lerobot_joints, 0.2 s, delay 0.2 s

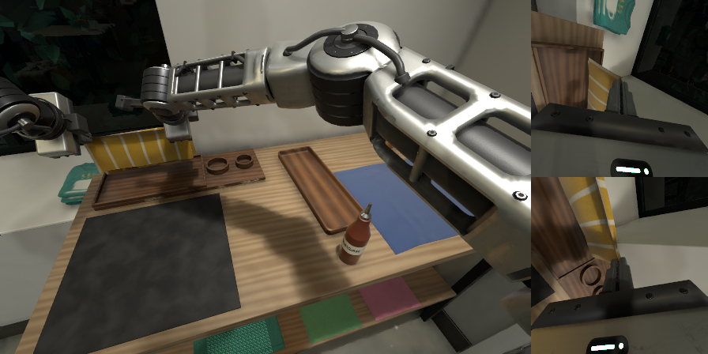R joints 101 -1 -114 56 66 -55 -15, 686 5 962, 74 -3 -67, 67 -3 74, 2. L joints 98 37 -104 76 -118 47 -38, 692 220 966, 74 -3 -67, 67 -3 74, 2. Torso joints 355. Base. Camera 121 -27 1238, 73 -24 -64, -31 -95 0
{"right_j1.pos": 101.3, "right_j2.pos": -0.9, "right_j3.pos": -114.0, "right_j4.pos": 56.2, "right_j5.pos": 65.8, "right_j6.pos": -55.2, "right_j7.pos": -15.1, "right_grip.pos": 2, "left_j1.pos": 97.9, "left_j2.pos": 36.8, "left_j3.pos": -103.9, "left_j4.pos": 75.5, "left_j5.pos": -117.6, "left_j6.pos": 46.6, "left_j7.pos": -38.5, "left_grip.pos": 2, "t1.pos": 355.5, "forward.pos": 0.0, "left.pos": 0.0, "turn_left.pos": 0.0}

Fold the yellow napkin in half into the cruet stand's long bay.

{"right_j1.pos": 98.9, "right_j2.pos": -3.8, "right_j3.pos": -117.3, "right_j4.pos": 49.3, "right_j5.pos": 62.3, "right_j6.pos": -49.7, "right_j7.pos": -13.3, "right_grip.pos": 0, "left_j1.pos": 95.1, "left_j2.pos": 34.3, "left_j3.pos": -103.7, "left_j4.pos": 70.3, "left_j5.pos": -123.4, "left_j6.pos": 40.6, "left_j7.pos": -35.7, "left_grip.pos": 0, "t1.pos": 355.1, "forward.pos": 0.0, "left.pos": 0.0, "turn_left.pos": 0.0}
